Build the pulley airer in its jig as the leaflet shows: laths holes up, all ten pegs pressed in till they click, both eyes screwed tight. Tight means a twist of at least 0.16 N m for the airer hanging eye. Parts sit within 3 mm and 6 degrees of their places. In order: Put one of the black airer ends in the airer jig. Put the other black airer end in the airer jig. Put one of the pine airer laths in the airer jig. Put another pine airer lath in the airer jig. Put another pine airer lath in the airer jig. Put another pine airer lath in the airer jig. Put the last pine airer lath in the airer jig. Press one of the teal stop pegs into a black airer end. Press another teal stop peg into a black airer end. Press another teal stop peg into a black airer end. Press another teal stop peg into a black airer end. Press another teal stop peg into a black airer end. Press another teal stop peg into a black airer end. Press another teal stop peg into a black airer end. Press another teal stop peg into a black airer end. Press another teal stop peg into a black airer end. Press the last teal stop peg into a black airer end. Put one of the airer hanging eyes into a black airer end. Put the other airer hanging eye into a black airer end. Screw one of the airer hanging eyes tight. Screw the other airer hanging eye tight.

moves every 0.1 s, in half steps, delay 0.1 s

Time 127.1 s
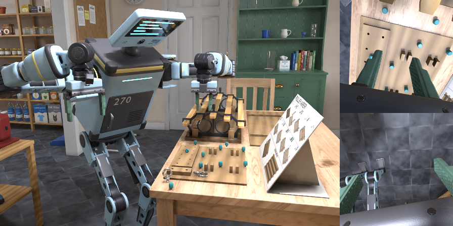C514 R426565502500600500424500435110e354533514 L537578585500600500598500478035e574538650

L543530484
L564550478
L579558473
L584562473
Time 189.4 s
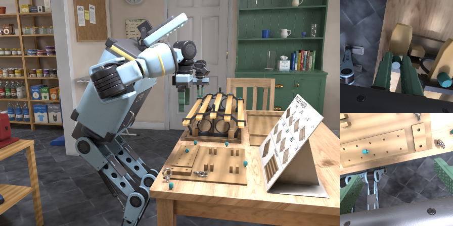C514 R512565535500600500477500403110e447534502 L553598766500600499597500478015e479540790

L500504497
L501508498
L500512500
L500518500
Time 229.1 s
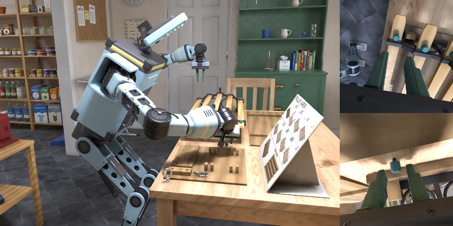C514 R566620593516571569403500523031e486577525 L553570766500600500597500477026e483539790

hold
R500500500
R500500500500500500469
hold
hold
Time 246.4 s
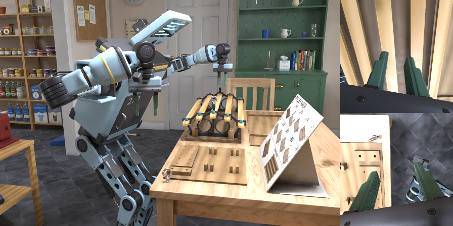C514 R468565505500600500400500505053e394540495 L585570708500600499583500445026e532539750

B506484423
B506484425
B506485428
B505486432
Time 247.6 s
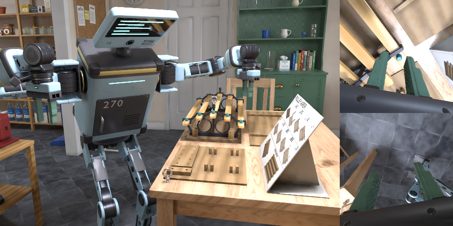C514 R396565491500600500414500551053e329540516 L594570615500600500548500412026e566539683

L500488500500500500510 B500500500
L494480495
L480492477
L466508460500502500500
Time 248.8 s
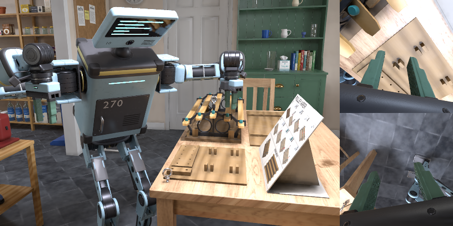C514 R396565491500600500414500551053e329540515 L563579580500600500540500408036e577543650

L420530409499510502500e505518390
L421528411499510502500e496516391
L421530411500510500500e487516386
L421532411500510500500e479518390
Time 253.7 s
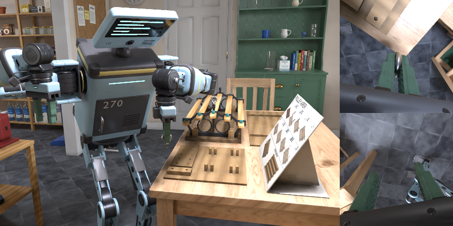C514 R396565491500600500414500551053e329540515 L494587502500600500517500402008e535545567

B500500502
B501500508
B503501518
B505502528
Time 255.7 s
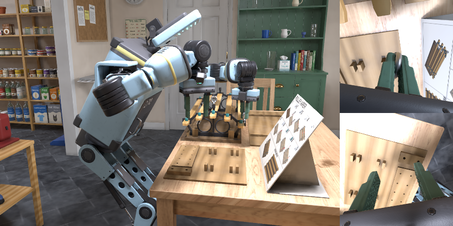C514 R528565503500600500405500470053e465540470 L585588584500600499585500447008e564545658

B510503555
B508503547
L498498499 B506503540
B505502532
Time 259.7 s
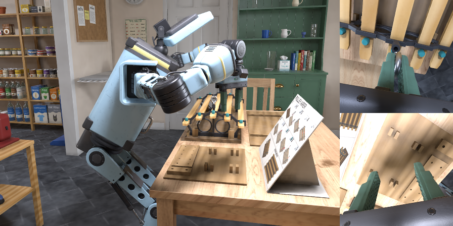C514 R554565521500600500412500452053e499540476 L585571753500600500403500522008e510536757

L500506500
L500500500
hold
hold
L500508497
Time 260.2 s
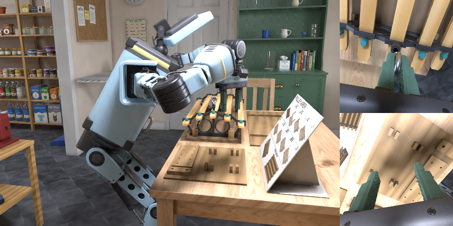C514 R554565521500600500412500452053e499540476 L585571753500600500403500523008e510537757

L501516496
L503516497
L501510498
L502506501
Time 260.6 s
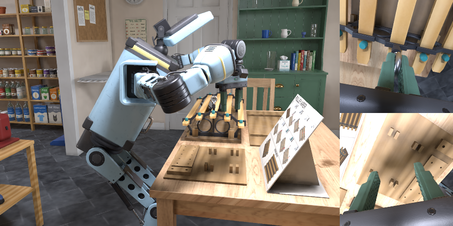C514 R554565521500600500412500452053e499540476 L585574753500600500403500523008e510538757

hold
L500502500
L500506500
L500510500
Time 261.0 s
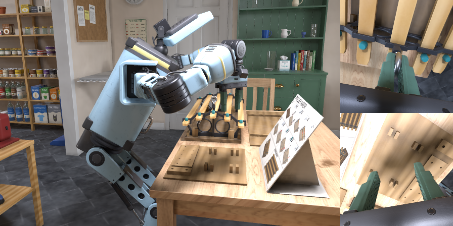C514 R554565521500600500412500452053e499540476 L585575753500600500403500523008e510538757

L500512500
L500508500
hold
hold
R502484501500500500482
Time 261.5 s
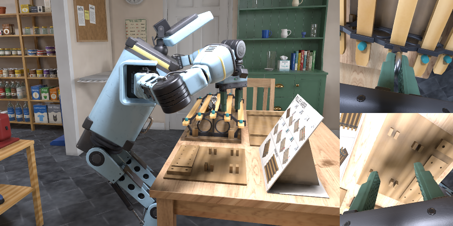C514 R554565521500600500412500452053e499540476 L585576753500600501403500523008e510538758

R500468506
R499466526500494500500
R501474551500486500500e538482514
R500486582500474500500e547466522 Le502500501
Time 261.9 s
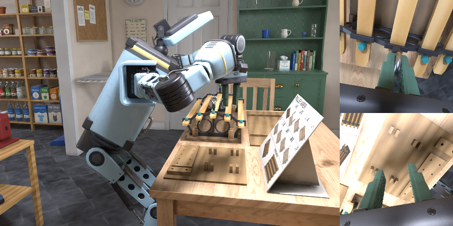C514 R554559525500600500414500449035e505538478 L585576753500600501403500523008e510538758

R501498606500462500500e555452531 Le502502501
R500504616500452500500e567458542
R499504621500444500500e576466553
R500504622502438501500e577460564
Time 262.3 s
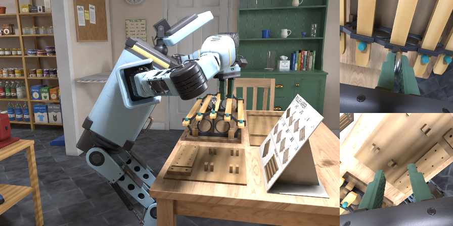C514 R554558548500600500434500425035e519529488 L585576753500600501403500523008e510538758

R499504623502436501500e578464572
R499504621500436500500e580478582
R499506621501434498500e578490591
R499504623503436500500e573494600
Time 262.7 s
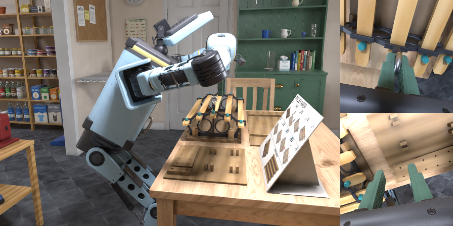C514 R553559575500600499477499403035e537523506 L585576753500600501403500523008e510538758

R499502623502438501500e564492606
R499502623500444500500e556496609
R499506618501452498500e545500607
R497514601503462500500e531502593
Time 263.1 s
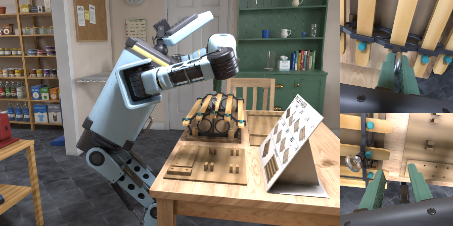C514 R553560602500600499522499402035e549522530 L585576753500600501403500523008e510538758

R500522582502472501500
R501528548500486500500
R500530521
R500520506
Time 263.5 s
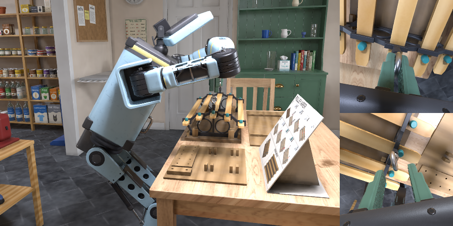C514 R553565617500600500538500408035e553524541 L585576753500600501403500523008e510538758

hold
hold
hold
R501520498
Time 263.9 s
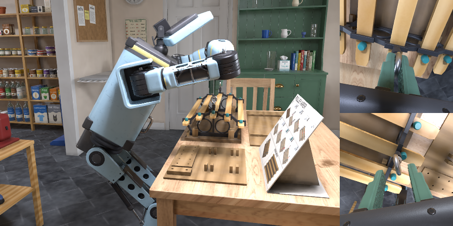C514 R553566617500600500538500408035e553525541 L585576753500600501403500523008e510538758

R504542498
R504550498500498500500
R501544498
R500526500
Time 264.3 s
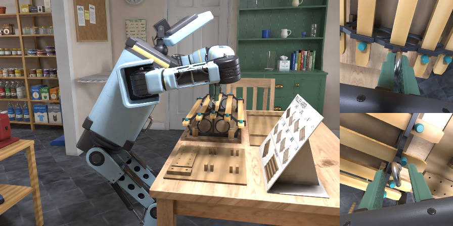C514 R553576617500600500539500408035e554530540 L585576753500600501403500523008e510538758

R500508500
hold
R500500500500500500464
hold
hold
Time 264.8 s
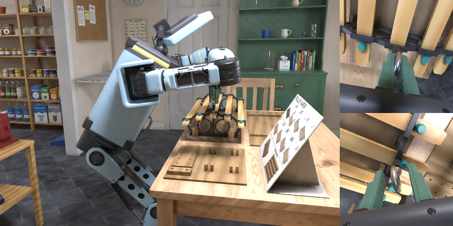C514 R553577617500600500539500408027e554531540 L585576753500600501403500523008e510538758

hold
hold
hold
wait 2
R501506498500544500500 L500504500500546500500
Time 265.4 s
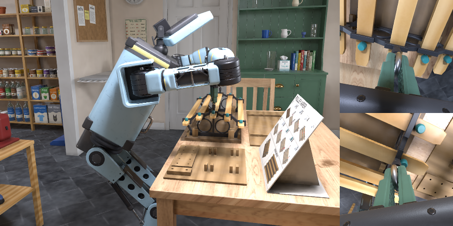C514 R553576617500600500539500408007e554531540 L585576753500600501403500523008e510538758

R501504498500590500500e498486496 L500504500500590500500
R501504498500606500500 L500504500499606502500
R503504500500606500500 L500504500499606502500
R503504500500606500500e496480499 L500504500500608500500
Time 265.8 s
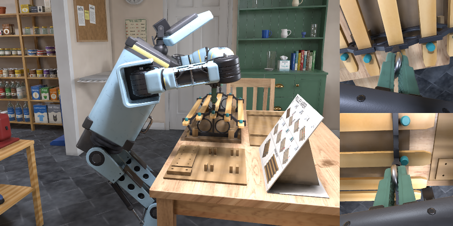C514 R553576617500600500478500402007e553528540 L585576753500600500435500576008e510539758

R501504498500606500500 L500504500500608500500e499498502
R501504498500608500500 L500504500499608502500
R503504500500608500500 L502504501499608502500
R503504500500606500500 L500504500500608500500
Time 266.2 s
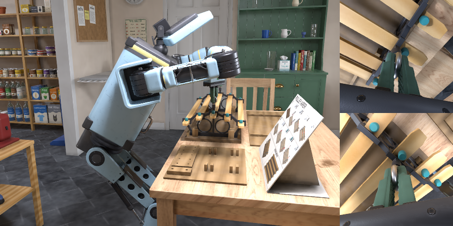C514 R553576617500600500414500448007e552523540 L585576753500600500510500600008e510539758

R503504500500606500500 L501504498500608500500e499498502
R501504498500606500500 L501504498499606502500
R503504500500608500500e493476499 L500504500499606502500
R503504500500606500500 L500504500500608500500
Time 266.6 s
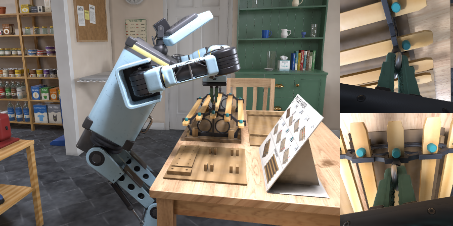C514 R553577617500600500401500516007e552521540 L585577753500600500572500569008e510538758

R503504500500606500500 L501504498500608500500e499496502
R503504500500606500500 L501504498499606502500
R503504500500606500500 L500504500500606500500
R503504500500604500500 L500504500500606500500
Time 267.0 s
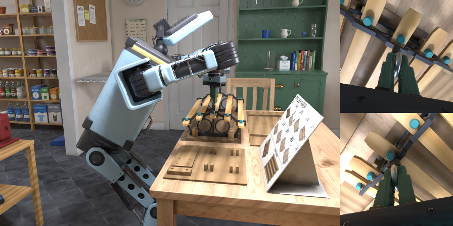C514 R553577617500600500452500588007e550514540 L585577753500600500599500485008e510538758

R503504500498606499500e489472504 L500504500499606502500
R504502498498606499500 L500504500499606502500e499498502
R503502497500608500500 L500504500500608500500
R503502497500608500500 L500504500500608500500
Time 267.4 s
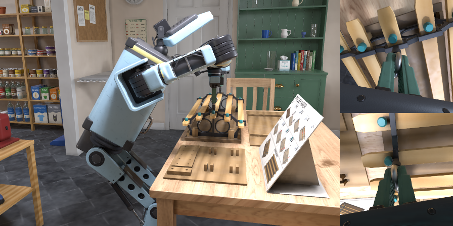C514 R553577617500600500529500596007e547508541 L585577753500600500557500418008e510538757

R503502500498608499500 L500504500500598500540
R503502500497606500500 L499504502500546500500
R501502498499596502540 L499504502500486500500
R503502497500544500500 L500500500500436500500e499494502
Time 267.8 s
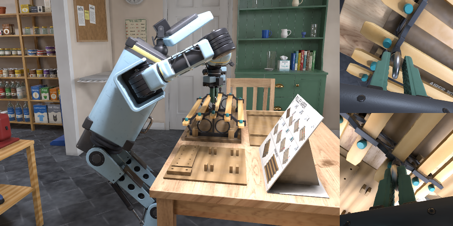C514 R553577617500600500589500546007e545503542 L585577753500600500512500401034e510539758

R501502498498486499500 L501498498500406500500
R500502500500438500500 L503498500498394499500
R499500502500404500500e510522495 L500502500500390500500
R500500500500392500500 L500500500500390500500
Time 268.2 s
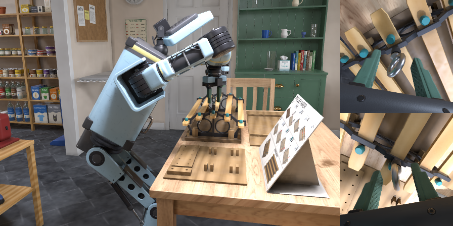C514 R553577617500600500578500562047e546506542 L585577753500600500573500432048e510539758

R498500499500390500500 L500498500500390500500e499496502
R500500500500390500500 L500500500500390500500
R500500500500390500500 L500500500500390500500
R503500500500392500500 L500502500500390500500
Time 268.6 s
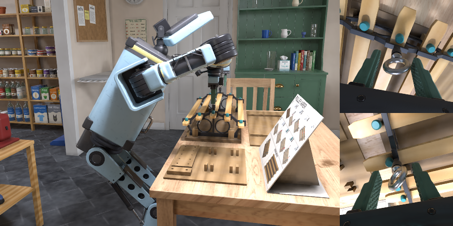C514 R553577617500600500516500599047e548511541 L585577753500600500600500499048e510538758

R500500500500390500500e507520495 L500500500500390500500e500496500
R500500500500390500500 L500500500500390500500
R500500500500388500500 L500498500500392500460
R500502500500390500500 L500500500499404502460
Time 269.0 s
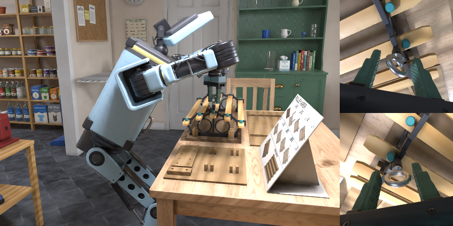C514 R553577617500600500430500571047e551518540 L585577753500600500560500580045e510538758

R499502502500394500460 L500502500500430500462
R499500502500406500460e504516498 L500500500500496500500
R500500500500430500460 L500500500500562500500e502496501
R500500500500496500471 L500504500500592500500
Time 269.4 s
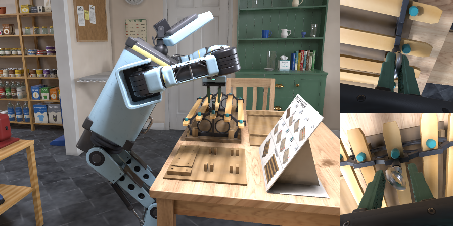C514 R553577617500600500400500505022e552522540 L585577753500600500538500593008e510539758

R500500500500562500500 L500504500500598500500
R500502500500592500500 L500504500500598500500
R502502501500598500500e493476502 L500504500500598500500e500496500
R503502500500598500500 L500504500500598500500
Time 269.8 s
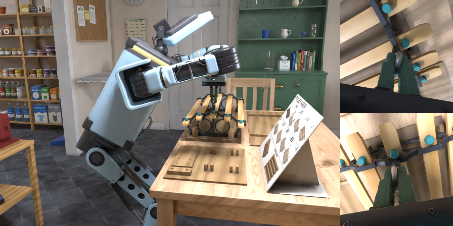C514 R553577617500600500411500547007e551518540 L585577753500600500590500544008e510538758

R503502500500598500500 L500504500500600500500
R503502500500596500500 L500504500500598500500
R503502500500596500500 L500502500500598500500
R504502498500596500500e490472505 L500502500500596500500
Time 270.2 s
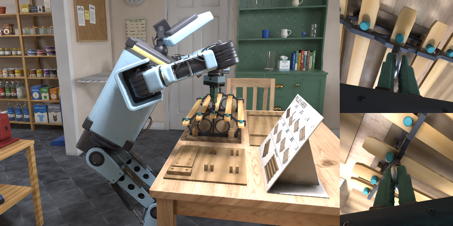C514 R553577617500600500465500594007e549514540 L585577753500600500596500472008e510539758

R504502498500598500500 L500504500500596500500
R504502498500598500500 L500502500500596500500
R504502498499596502500 L500502500500596500500e499496502
R504502498499596502500 L500502500500598500500
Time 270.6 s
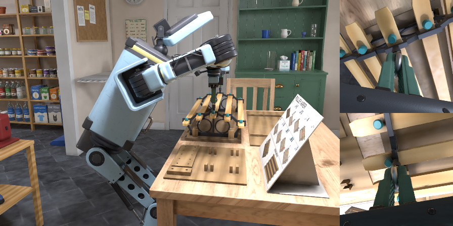C514 R553577617500600500537500593007e547508541 L585577753500600500553500415008e510538758

R503502497500596500500 L500502500500590500500
R503502497500598500500 L500502500500556500500
R503502497499592502500e485472511
R501502498497556500500
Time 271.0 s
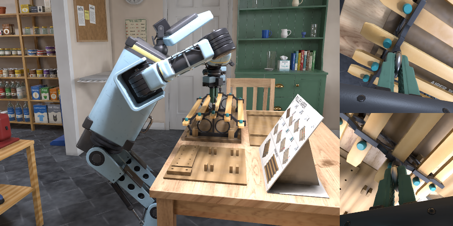C514 R553577617500600501590500544007e545502542 L585577753500600500503500400008e510539757

R501502498497518500500
hold
hold
R501502498499486502540 L500504500500484500540e497494503
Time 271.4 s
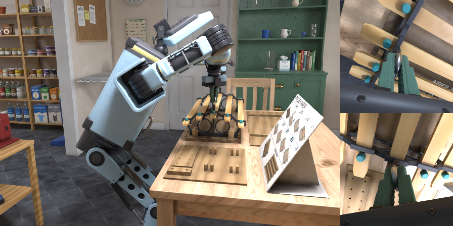C514 R553577617500600500596500529007e544502543 L585577753500600500503500400008e510539757

R501502498497464500500 L500504500500464500500
R500502500498432499500 L502502501500432500500
R500500500500404500500 L500500500500406500500
R500500500500392500500 L500500500500392500500
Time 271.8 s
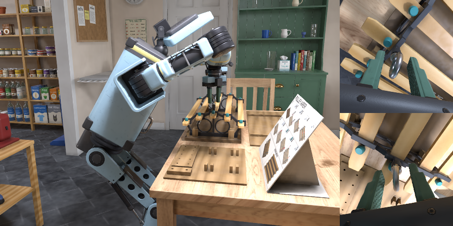C514 R553577617500600500578500562047e546506542 L585577753500600500540500408048e510539758

R502500501500390500500 L500500500500390500500e497496503
R502500501500390500500 L500500500500390500500
R500500500500392500500e508522494 L500500500500390500500
R501500498500390500500 L500500500500390500500
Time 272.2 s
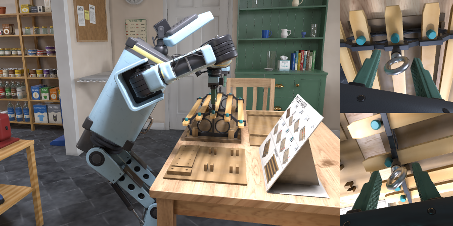C514 R553577617500600500516500599047e548511541 L585577753500600500591500458048e510538758

R500500500500392500500 L500498500500392500500
R500500500500392500500 L500500500500392500500
R500500500500390500500e507522498 L500502500500390500500e500494500
R500502500500390500500 L500500500500390500500
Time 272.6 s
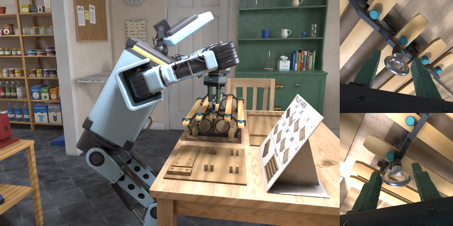C514 R553577617500600500430500571047e551518540 L585577753500600500587500549048e509538758

R500502500500394500460 L500498500500394500460
R500500500500404500460e504516498 L500502500499404502460
R500500500500430500460 L500500500500430500460
R498500499500500500472 L500500500500502500466
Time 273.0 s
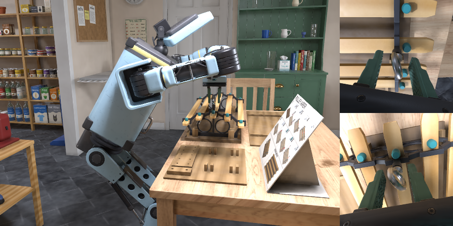C514 R553577617500600500400500504020e552522539 L585577753500600500531500595026e510539758

R500500500500566500500 L500500500500574500500
R500504500500596500500 L500504500500606500500e499498502
R502502501500602500500 L500504500500612500500
R503502500500604500500e492472503 L500504500502612501500
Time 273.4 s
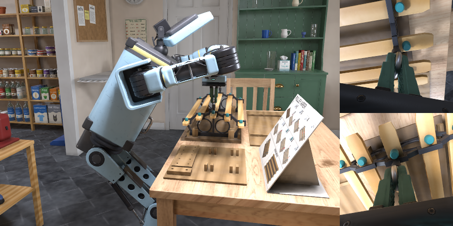C514 R553577617500600500413500549007e551519540 L585577753501600500574500567007e509538758

R503502500500602500500 L500504500502610501500
R503502500500602500500 L500504500500610500500
R504502498500602500500 L500504500500612500500e499496502
R504502498500602500500 L500504500500612500500
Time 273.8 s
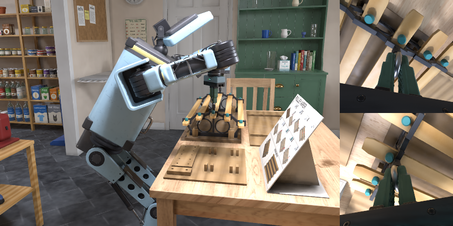C514 R553577617500600500471500596007e549513540 L585577753500600500599500490008e510538758

R504502498500602500500 L500504500500610500500
R504502498499602502500 L500504500500610500500
R504502498499602502500e488472508 L500504500500610500500
R504502498499602502500 L499504502500610500500e497496503
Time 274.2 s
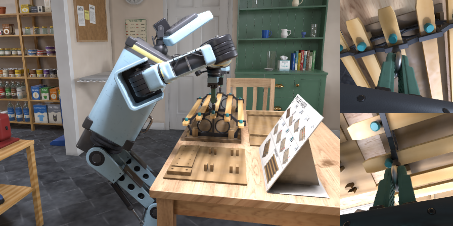C514 R553577617500600500546500589007e547508541 L585577753500600500559500419008e510539757

R504502498499602502500 L499502502500600500540
R503502497497602500500 L502504501500548500500
R503502497497594500540 L502504501500490500500
R503502497499544502500 L500500500500438500500
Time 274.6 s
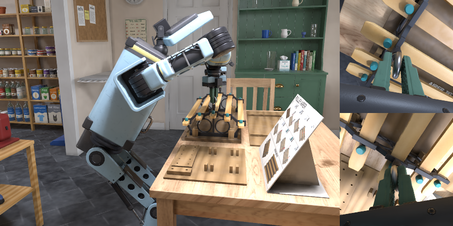C514 R553577617500600500594500533009e544502543 L585577753499600500512500401030e510538758

R501502498500486500500 L500500500500404500500
R500502500500436500500 L501500498500392500500
R500500500500404500500 L500500500500390500500e499496502
R500500500500394500500 L500500500500392500500
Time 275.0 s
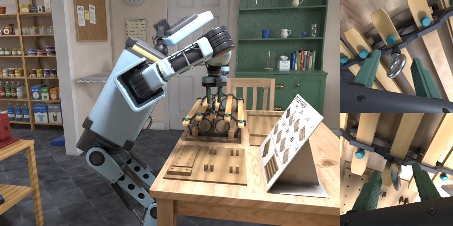C514 R553577616500600500590500543047e545504542 L585577753499600500567500425048e510539757

R500500500500390500500 L500500500501390498500
R500500500500390500500e510526498 L500500500500390500500
R500500500501392498500 L500500500500390500500e499498502
R500500500501392498500 L500500500500392500500
